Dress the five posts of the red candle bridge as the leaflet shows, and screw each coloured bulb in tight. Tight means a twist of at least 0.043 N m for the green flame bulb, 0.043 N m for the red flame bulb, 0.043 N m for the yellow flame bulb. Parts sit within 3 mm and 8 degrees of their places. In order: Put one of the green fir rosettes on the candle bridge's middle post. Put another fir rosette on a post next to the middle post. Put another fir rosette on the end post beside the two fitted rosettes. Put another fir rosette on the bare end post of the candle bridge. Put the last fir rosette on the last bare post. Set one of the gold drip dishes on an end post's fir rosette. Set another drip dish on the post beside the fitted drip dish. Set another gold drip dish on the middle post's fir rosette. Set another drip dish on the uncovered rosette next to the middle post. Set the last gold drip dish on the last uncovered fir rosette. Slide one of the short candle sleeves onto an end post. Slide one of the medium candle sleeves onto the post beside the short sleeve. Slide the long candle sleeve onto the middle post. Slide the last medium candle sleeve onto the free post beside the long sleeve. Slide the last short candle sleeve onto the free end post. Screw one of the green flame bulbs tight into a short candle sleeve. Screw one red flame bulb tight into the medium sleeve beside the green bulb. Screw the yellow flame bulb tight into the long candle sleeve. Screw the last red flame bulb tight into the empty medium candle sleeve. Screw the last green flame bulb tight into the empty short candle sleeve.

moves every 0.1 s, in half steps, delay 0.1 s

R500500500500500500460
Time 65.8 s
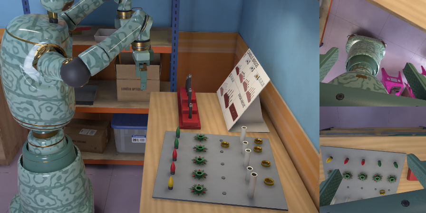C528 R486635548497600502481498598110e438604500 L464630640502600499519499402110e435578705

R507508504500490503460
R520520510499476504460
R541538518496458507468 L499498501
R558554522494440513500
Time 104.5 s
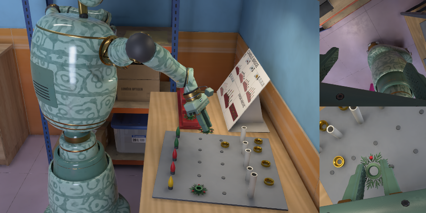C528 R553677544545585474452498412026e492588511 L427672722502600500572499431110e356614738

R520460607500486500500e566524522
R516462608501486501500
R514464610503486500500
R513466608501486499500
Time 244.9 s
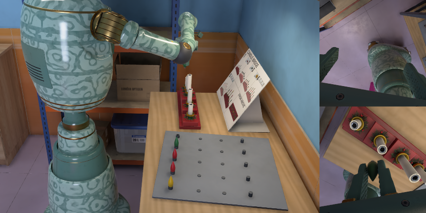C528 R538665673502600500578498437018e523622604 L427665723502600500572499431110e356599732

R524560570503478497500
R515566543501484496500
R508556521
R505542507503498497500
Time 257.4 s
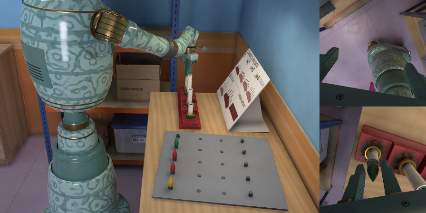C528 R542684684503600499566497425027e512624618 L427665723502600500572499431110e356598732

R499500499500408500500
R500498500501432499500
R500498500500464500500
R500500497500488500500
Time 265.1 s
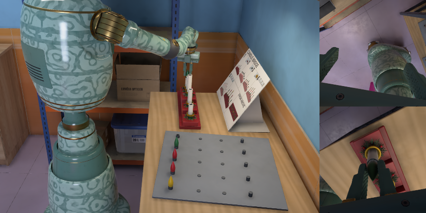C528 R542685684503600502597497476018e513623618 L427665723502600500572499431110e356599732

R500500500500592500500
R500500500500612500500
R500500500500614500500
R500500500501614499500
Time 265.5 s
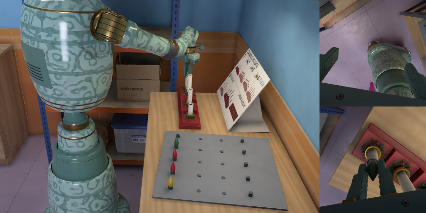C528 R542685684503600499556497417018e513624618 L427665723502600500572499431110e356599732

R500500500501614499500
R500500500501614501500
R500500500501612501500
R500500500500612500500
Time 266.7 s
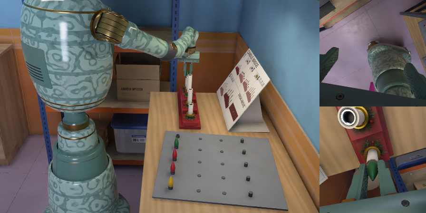C528 R541685684497600498405497532018e510626619 L427665723502600500572499431110e356599732

R501500499500612500500
R501500499500614500500
R500500500500614500500
R500498500500612500500
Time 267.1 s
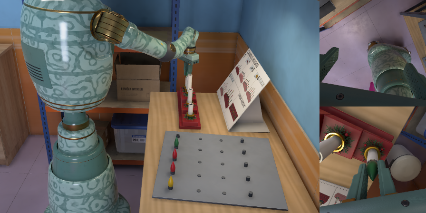C528 R541685684497600501459498591018e509628619 L427665723502600500572499431110e356599732

R499498499500608500500
R499498499500582500500
R500500500500554500500
R500500500500526500500
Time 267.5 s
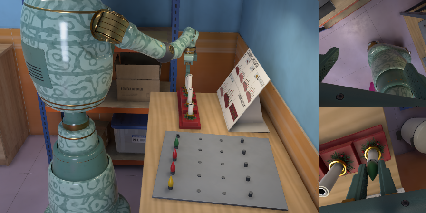C528 R541685685498600503518498598018e508628620 L427665723502600500572499431110e356599732

hold
hold
R499500499500502500515
R499500499500502500514
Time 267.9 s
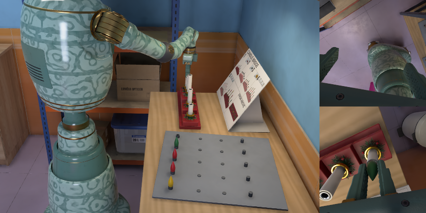C528 R541685685498600503522498598029e508628620 L427665723502600500572499431110e356599732

hold
R501498499
hold
hold
hold
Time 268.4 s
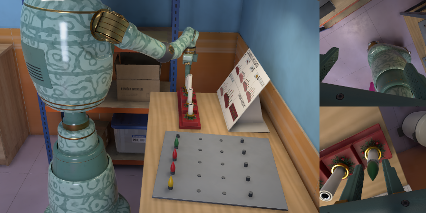C528 R541685685498600503522498597032e508628620 L427665723502600500572499431110e356599732

R499476499 L499500499
R499450499
R498422493500498500500e514490494
R495408482500494500500e516492488 L499500499
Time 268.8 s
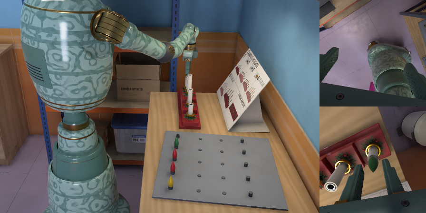C528 R541676684498600503522498598032e509628619 L427665723502600500572499431110e356599732

R489410452500488500500e526508462
R485428424500482500500e553508424
R481458402500478500500e573498388
R476484389497474503500e575484371
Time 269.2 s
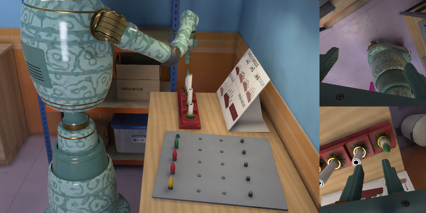C528 R538660670500600504510496599032e519629604 L427665723502600500572498431110e356599732

R472500384496472504500e564476369
R472508384496472504500e550470370
R471512383497472503500e531474372
R474512382497474503500e512486379
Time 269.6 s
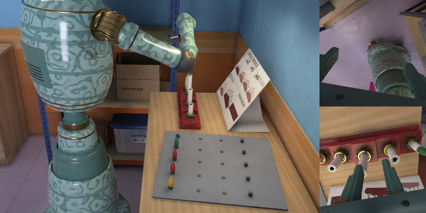C528 R532661647499600503490497599032e529624576 L427665723502600500572498431110e356599732

R477514382497474503500e498496383
R478516384497472503500e488494385
R480518385497472503500e479486382
R482518385497474503500e472474381
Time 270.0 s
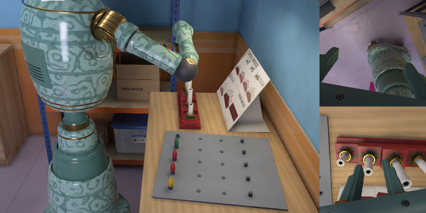C528 R528664622498600502471497596032e526623551 L427665723502600500572498431110e356599732

R484520383499474501500e466456376
R485520385499474501500
R489518399499476501500e479380403
R488514417499480501500
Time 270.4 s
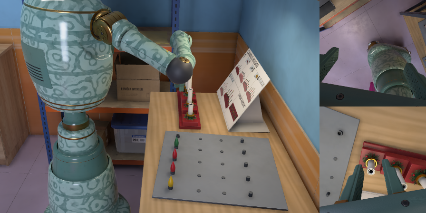C528 R524668601497600502456497590032e521614531 L427665722502600500572498431110e356599732

R490514427499480501500e505300486 Le500498500
R491516417500478500500e492314509
R494518396500478500500e472348504
R491524384500476500500e468386506
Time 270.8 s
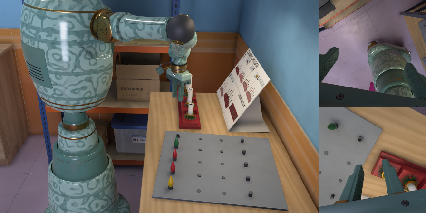C528 R522672581497600500440498580032e518569525 L427665723502600500572499431110e356598732

R491526387500474500500e470424503
R493528391500474500500e474450499
R496528391500474500500
R496530391500476500500
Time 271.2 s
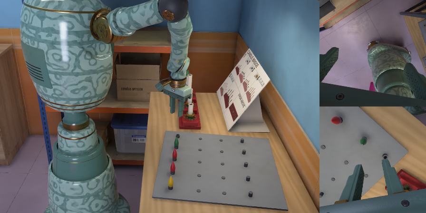C528 R521679557497600500426498567032e512557525 L427665723502600500572499431110e356599732

R494534393499476501500
R494538408499478501500
R496540427500484500500
R497534452500490500500
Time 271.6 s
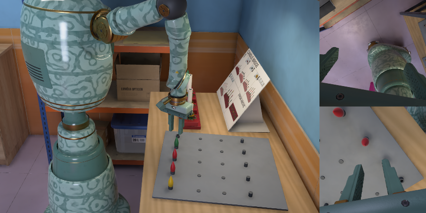C528 R519687537497600500416497555032e512559524 L427665723502600500572499431110e356598732

R497528476499494499500
R500516492
R501506499
hold
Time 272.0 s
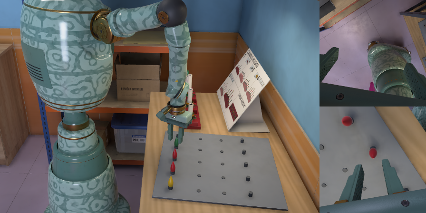C528 R519691534497600499415498553032e512562522 L427665722502600500572499431110e356598732

hold
R500498500 L499498499
R500488500e505488507 L499488499501500499500e497496497
R500474500e509472511 L500472500e497480495
R500458500e508458510 L500458500e498464493
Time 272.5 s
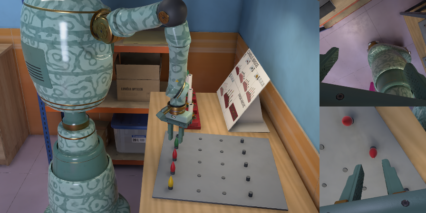C528 R519689534497600499415498553032e513560523 L427663722503600501572499431110e355597732

R500450500e505448510 L499450499e500454494
R500448500e505446512 L499448499e500454494
R500454500e505452510 L500454500e500458494
R500466500e506466503 L501468501e503464494
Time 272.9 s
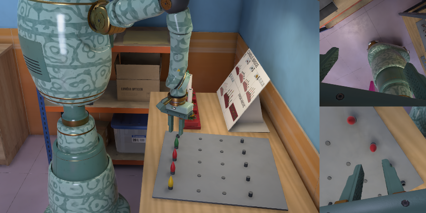C528 R519678534497600499415498553032e514549525 L426653722503600501572498431110e355587731

R499484499e504484498 L500486500
Re503496503
hold
hold
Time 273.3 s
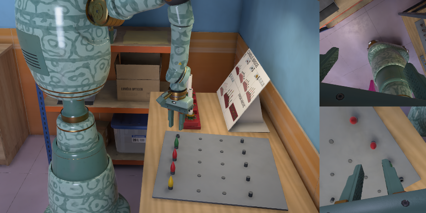C528 R519676534497600499415498553032e515547525 L427650722503600501572499431110e355585730

R500498500
hold
R500514500
R500532500
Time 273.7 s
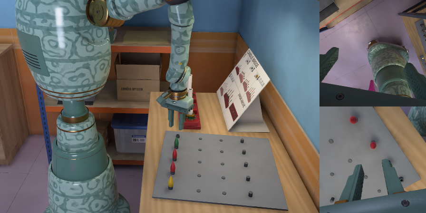C528 R519675534497600499415498553032e515547525 L427650722503600501572499431110e355585730

R499552501501500501500
R499564501
R499564501
R500554500
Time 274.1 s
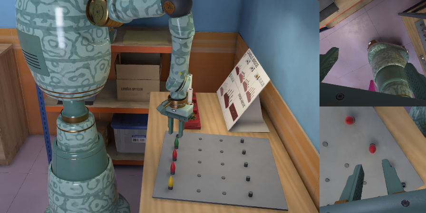C528 R519687534496600500415497553032e516561521 L427650722503600501572499431110e355585730

R500538500
R500526500
R500512500
hold
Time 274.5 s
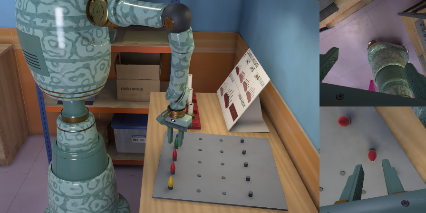C528 R519695534496600500415497553032e516567520 L427650722503600501572498431110e355585730

hold
R501516499
R501536499
R500548497
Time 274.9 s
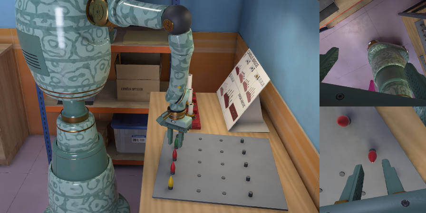C528 R519698534497600500415497553032e516571519 L427650722503600501572498431110e355585730

R500550497
R500540500
R500526500
R500512500
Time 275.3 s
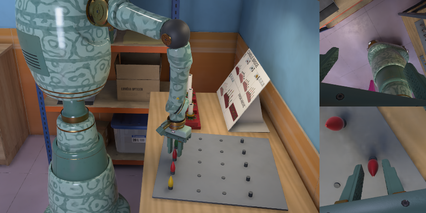C528 R519707534496600500415497553032e515579518 L427650722503600501572499431110e355585730

hold
hold
hold
R500500500499500501482
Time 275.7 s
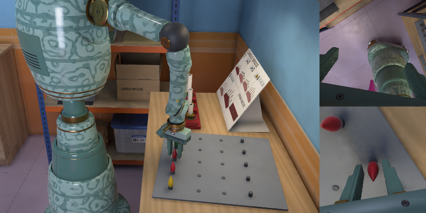C528 R519708534497600500415497553032e515581518 L427650722503600501572499431110e355585730

hold
hold
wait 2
R499498499500500500494
hold
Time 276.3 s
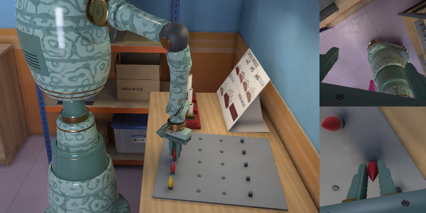C528 R519708534496600499415497553018e515581518 L427650722503600501572499431110e355585730

R500500500
hold
hold
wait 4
R500476500
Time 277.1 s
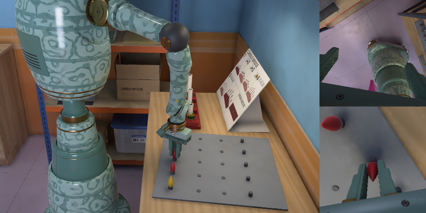C528 R519708534496600499415497553018e515581518 L427650722503600501572499431110e355585730

R499452501501498499500e498454496 Le500498500
R502426513500490500500
R506412529500478500500
R506412551500462500500
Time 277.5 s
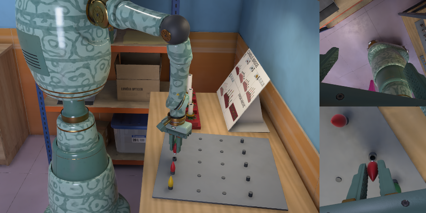C528 R520697536497600499413498548018e514568517 L427650722503600501572499431110e355584730

R510422576500446500500
R511432590499436501500
R512440594500432503500
R515444597501430501500
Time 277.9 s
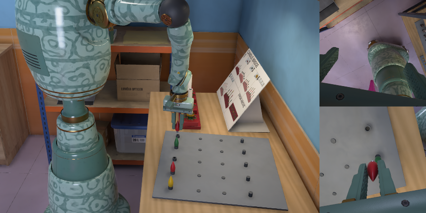C528 R522681551497600497401498511018e514560519 L427650722503600501572499431110e355584730

R517446598501428501500
R515448600500428500500
R515452600500428500500
R515458600501428499500
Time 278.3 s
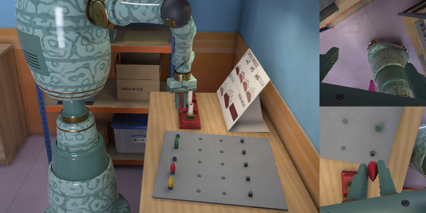C528 R526670572499600496409497459018e516566520 L427650722503600501572499431110e355584730

R515462600503428500500
R517466601500428500500
R515468603500428500500e518626551
R514470601500428500500e521608573
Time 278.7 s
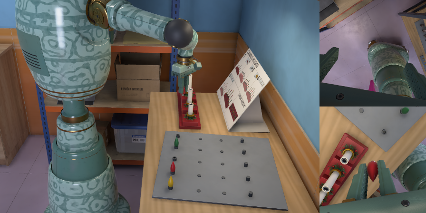C528 R529662590500600496437497422018e518583523 L427650722503600501572499431110e355584730

R514472601501428499500e523584585
R515478600501428499500e522566595
R514482598501430499500
R515484600501428499500
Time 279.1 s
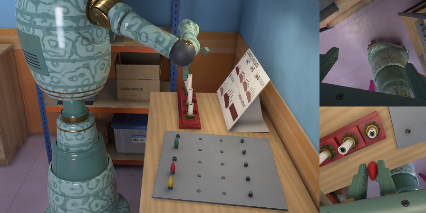C528 R534656614502600497492497400018e524604546 L427650722503600501572499431110e355584730

R515488600501428499500
R517492598501430499500
R517496598501430499500
R514504598501430499500e486528606
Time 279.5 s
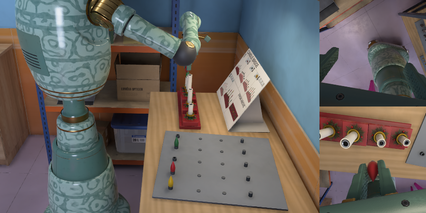C528 R538654636503600499544498410018e526610568 L427650722503600501572499431110e355584730

R514512598501430499500e476528608
R514524596501430499500e467526602
R513536587501434499500
R508552566501450499500
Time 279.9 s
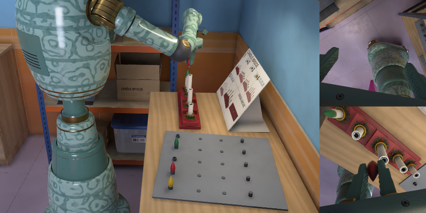C528 R541656654503600500579498439018e522614586 L427650723503600501572499431110e355584730

R507558544503470497500
R504554520503486497500
R502540504501494499500
R500522497
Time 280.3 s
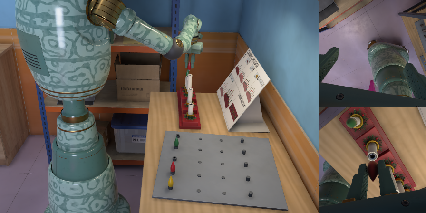C528 R542668665503600501593497463018e516618598 L427650723503600501572499431110e355584730

hold
hold
hold
hold
R499506499
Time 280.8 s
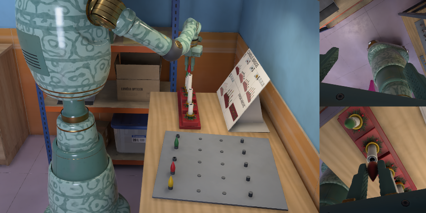C528 R542669665503600501593497463018e515618598 L427650722503600501572499431110e355584730

R497512497
R497520497
R499522499
R500514500
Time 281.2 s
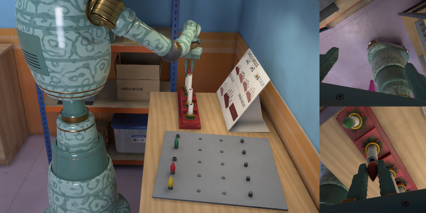C528 R542673665503600501593497463018e515619597 L427650722503600501572499431110e355584730

hold
R500502497
hold
R500502497500508500500
R501502499500546500500
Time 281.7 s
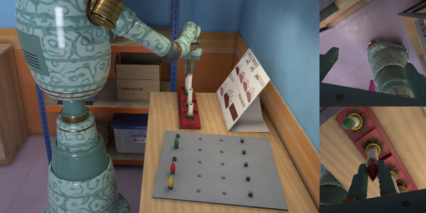C528 R542674665503600501593497463018e514620597 L427650723503600501572498431110e355584730

R500502500500586500500
R499502499500606500500
R499502499500610500500 L500500500
R499502499500612500500
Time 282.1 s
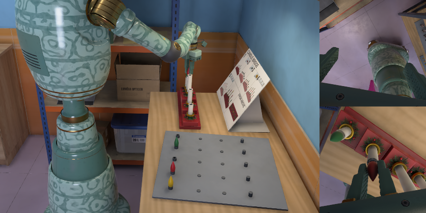C528 R542674665503600499555498416018e514620598 L427650722503600501572499431110e355584730

R499502499500612500500e489510503
R499502499500612500500
R497502500500610500500
R497502500500612500500
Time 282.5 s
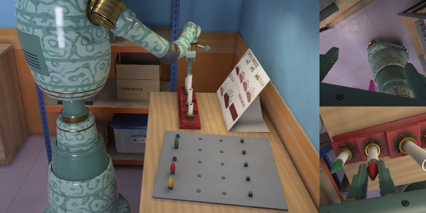C528 R542674664502600497477498403018e512622599 L427650723503600501572499431110e355584730

R497502500500612500500
R497502500500612500500
R499502501500610500500
R499502501500610500500
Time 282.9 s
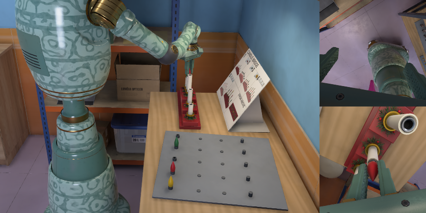C528 R541674664499600496414498450018e510623599 L427650722503600501572499431110e355584730

R499502501500612500500
R499502501500612500500
R499502501500610500500
R499502501503612500500e482514508
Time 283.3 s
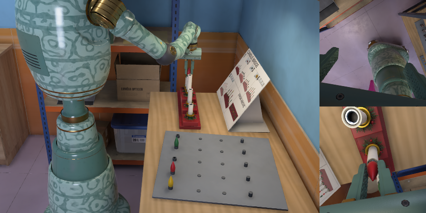C528 R540674664497600497404498527018e508624601 L427650722503600501572499431110e355584730

R499502501501612499500
R499502501500610500500
R499502501501612501500
R499502501501612501500
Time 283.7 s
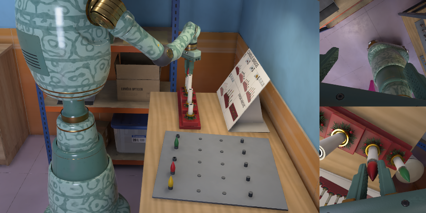C528 R540674665497600500453498588018e504627603 L426650722503600501572499431110e355584730

R499502501500612500500
R499500501500610500500
R500502500501606499500
R500502500501582499500
